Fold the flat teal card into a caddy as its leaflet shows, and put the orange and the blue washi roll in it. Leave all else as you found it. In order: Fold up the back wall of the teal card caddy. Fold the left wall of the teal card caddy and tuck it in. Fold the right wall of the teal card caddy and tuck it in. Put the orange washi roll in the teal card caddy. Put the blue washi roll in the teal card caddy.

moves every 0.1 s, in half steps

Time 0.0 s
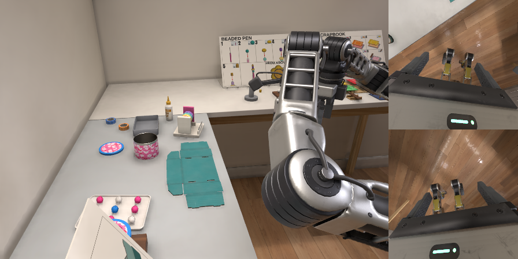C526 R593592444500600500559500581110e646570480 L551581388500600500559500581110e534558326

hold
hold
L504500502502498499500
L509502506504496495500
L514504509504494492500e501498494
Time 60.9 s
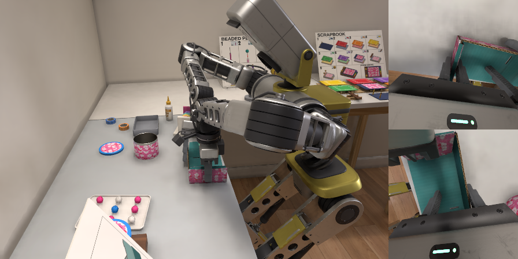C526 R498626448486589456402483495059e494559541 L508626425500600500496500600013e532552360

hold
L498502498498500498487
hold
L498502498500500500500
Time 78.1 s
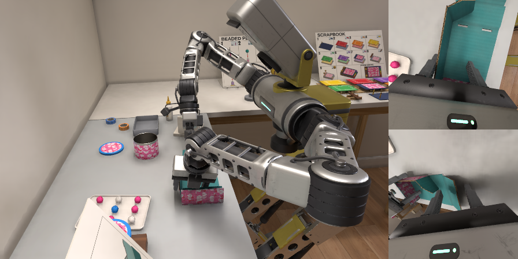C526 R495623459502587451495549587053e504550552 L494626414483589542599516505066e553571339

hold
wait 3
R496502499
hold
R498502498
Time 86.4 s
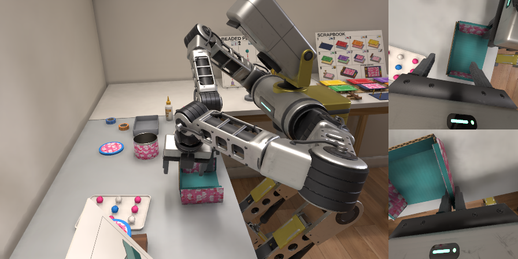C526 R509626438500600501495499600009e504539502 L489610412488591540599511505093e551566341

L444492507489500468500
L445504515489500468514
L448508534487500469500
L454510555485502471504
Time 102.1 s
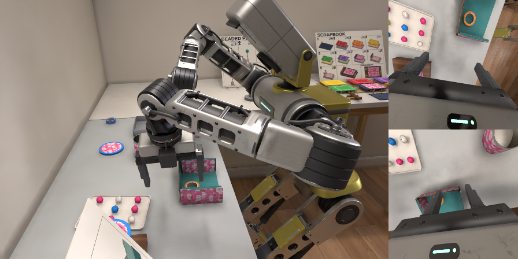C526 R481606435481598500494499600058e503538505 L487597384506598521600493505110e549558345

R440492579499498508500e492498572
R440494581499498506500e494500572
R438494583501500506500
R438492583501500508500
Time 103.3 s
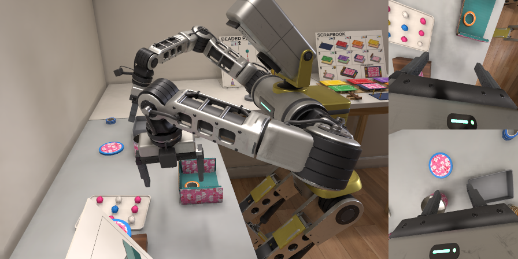C526 R440603491466594498492499600062e504545547 L487598384506598521600493505110e549559345

R435504585501500508500e502524535
R434508582499500508500e499526528
R434510580499500508506e498526522
R436508581501500508500e497526518
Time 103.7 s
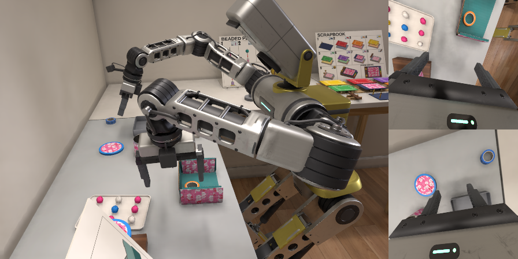C526 R427604507461592498492499600063e504551554 L487598384506598521600493505110e549559345

R438504583501500506500e496524513
R439504585499500508500e494526513
R441508585499500508500e492528509
R446516582501500508500e489528504
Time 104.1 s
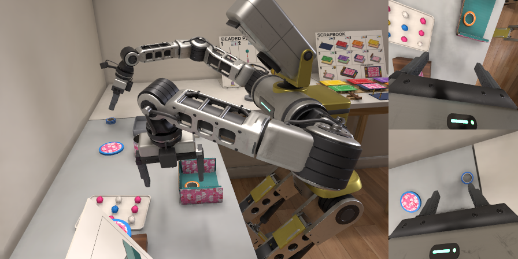C526 R412606528456590497492499600068e503557556 L487598384506598521600493505110e549559345

R452524571501500506500
R470546544
R489564516500500502500
R497544504
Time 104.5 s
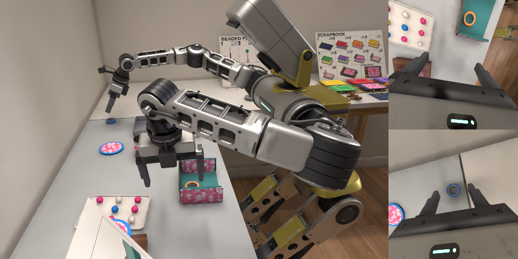C526 R405615538454589497492499600068e501564557 L487598384506598521600493505110e549558345

R500514500
hold
hold
R503528496
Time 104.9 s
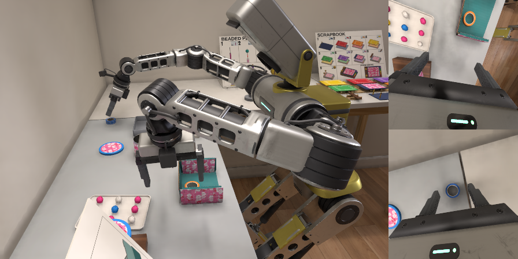C526 R405617538454588497492499600068e501565557 L487598384506598521600493505110e549558345

R505552495
R503552496
R501532496
R500516498
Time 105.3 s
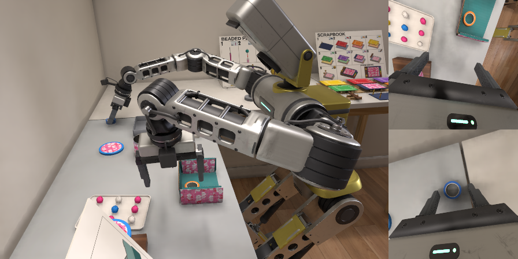C526 R406627537454589497492499600068e500568558 L487598384506598521600493505110e549558345

hold
hold
R500500500500500500461
hold
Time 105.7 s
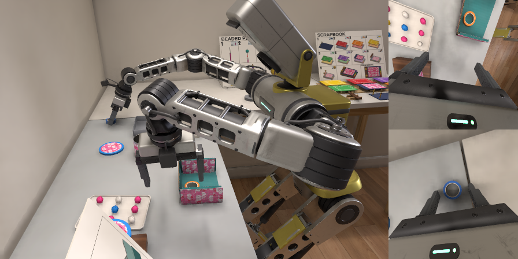C526 R406627537454589497492499600068e500569558 L487598384506598521600493505110e549558345

hold
hold
R500496500
R500480500
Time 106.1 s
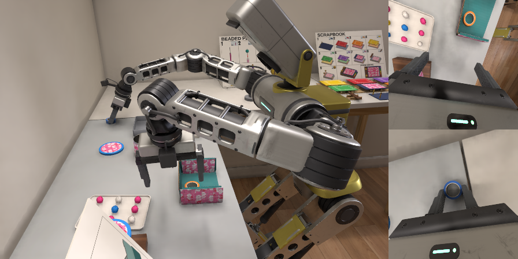C526 R406627537454589497492499600040e500569558 L487598384506598521600493505110e549558345

R500460498
R502442498
R502430500
R500426500
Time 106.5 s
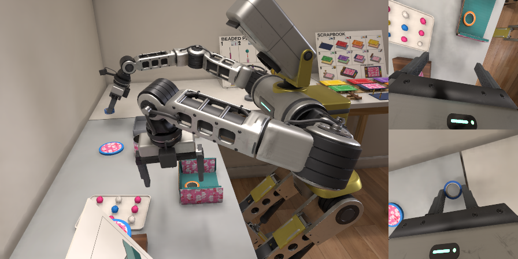C526 R406613537453588497492499600040e501565558 L487598384506598521600493505110e549558345

R500432498
R500458498
hold
hold
hold
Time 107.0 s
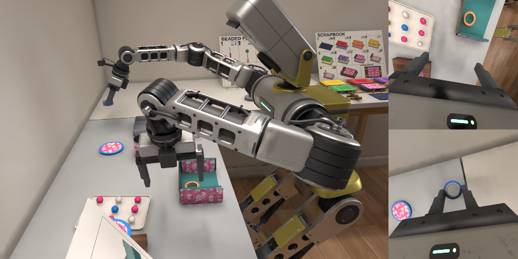C526 R406606536454589497492499600040e501562557 L487598384506598521600493505110e549558345

R528496466
R558492433
R570492422e527472521
R569496424e521472510
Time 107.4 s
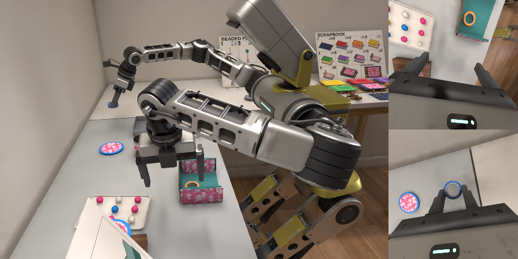C526 R416605525453588498492498600040e505558560 L487597384506598521600493505110e549558345

R567496424
R568494422
R568494418
R568492418500502500500e501472482
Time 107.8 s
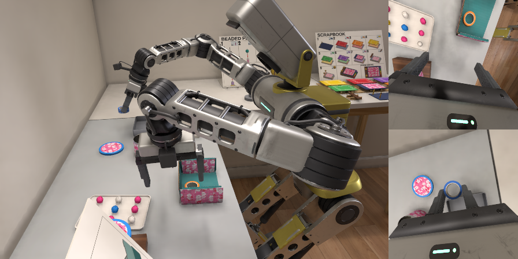C526 R429604510453588497492499600040e508553560 L487598384506598521600493505110e549559345

R568490420e500468476
R567488424e499468471
R569492424e497472469
R571494425e496472465
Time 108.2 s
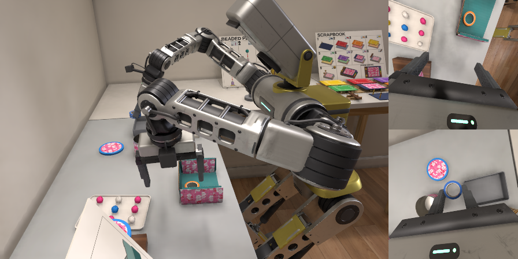C526 R446602491453588498493498600040e508546554 L487598384506598521600493505110e549558345

R569496424e495470457
R570502422
R572504423
R572508423
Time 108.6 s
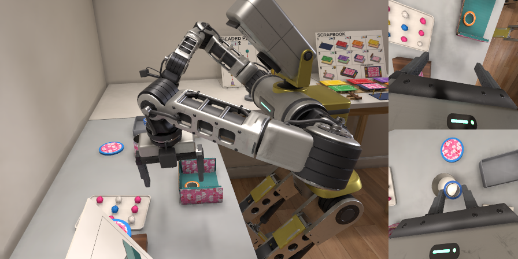C526 R462602474453588498493498600040e506540544 L487598384506598521600493505110e549558345

R570510420e494472428
R568512418e497474420
R568510418e500478417
R568508420
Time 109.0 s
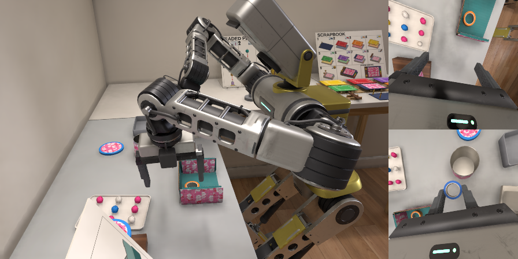C526 R477604456453588498493498600040e505535527 L487598384506598521600493505110e549558345

R567506424500502500500
R567510426
R567512424e516492414
R567514424e523496413
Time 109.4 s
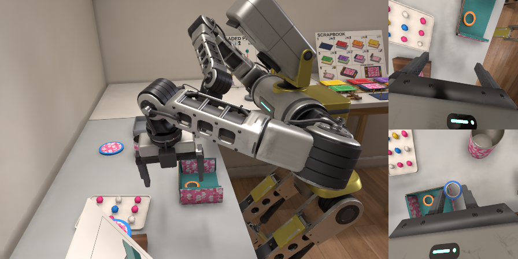C526 R490606442453588499494498600040e508532507 L487598384506598521600493505110e549558345

R565520424e525504413
R560532431e522512416
R540562454e509524433
R518586479e498532449
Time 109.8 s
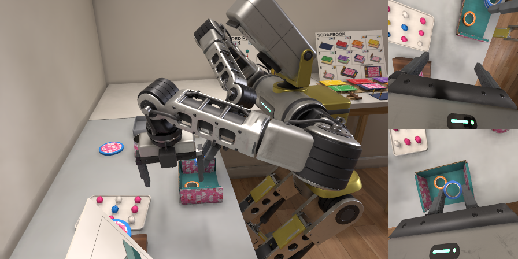C526 R504614426453588499494498600040e512535489 L487597384506598521600493505110e549558345

R505578493e493528466
R502550498498500500515e495518481
R500524500
R498508502
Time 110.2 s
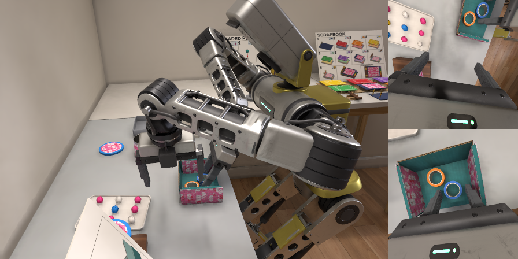C526 R505626425453588499494499600055e511540484 L487598384506598521600493505110e549558345

hold
hold
hold
R500470500
R500436502
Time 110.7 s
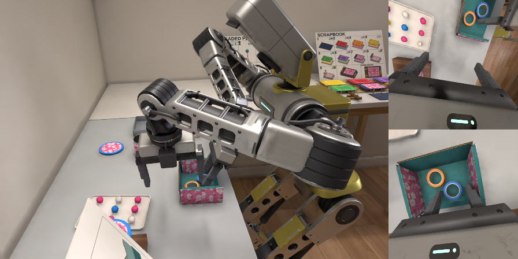C526 R505624425453588498494499600055e511539485 L487598384506598521600493505110e549558345

R499416508
R497416518
R490432545e504466563
R484454572500500500505e497470581
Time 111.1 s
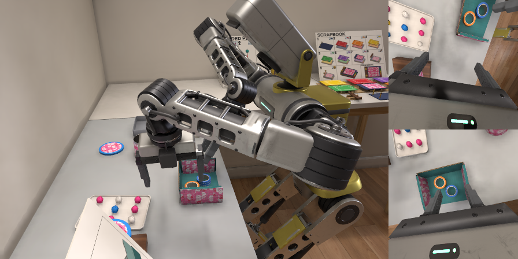C526 R504608428453588498494499600055e512532496 L487598384506598521600493505110e549559345

R482466584e493478592
R479472588e494486594
R479474588e498492597
R482476582
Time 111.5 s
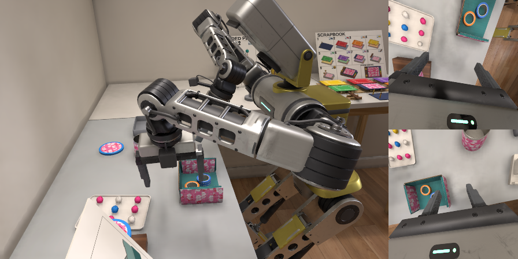C526 R500601446453588498494499600060e511528517 L487598384506598521600493505110e549558345

R491486551
R497496518
hold
hold
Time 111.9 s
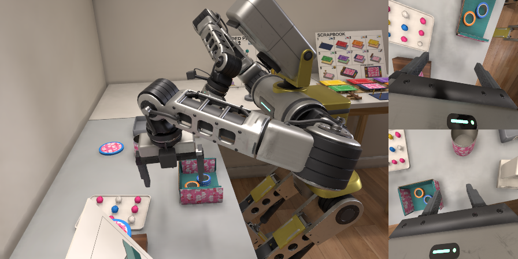C526 R498598455453588498494499600060e511529524 L487598384506598521600493505110e549558345

hold
hold
hold
hold
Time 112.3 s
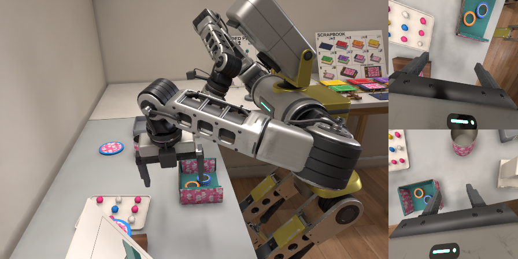C526 R498598455453588498494499600060e511529524 L487598384506598521600493505110e549558345

hold
hold
hold
hold
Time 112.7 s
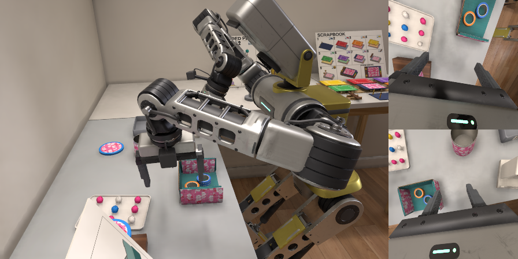C526 R498598455453588498494499600060e511529524 L487598384506598521600493505110e549558345

done
